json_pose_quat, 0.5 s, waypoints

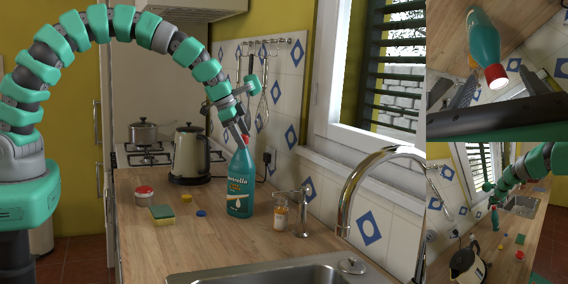R 708 -105 253, 48 -7 -88, 48 85 20, 79. Camera 291 -1172 496, 28 94 -22, 96 -28 3
{"arm": {"position": [0.708, -0.105, 0.253], "rotation": [0.245, 0.269, 0.931, 0.034], "gripper": 0.079}}

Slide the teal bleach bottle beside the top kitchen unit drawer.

{"arm": {"position": [0.708, -0.102, 0.247], "rotation": [0.298, 0.069, 0.952, -0.026], "gripper": 0.039}}
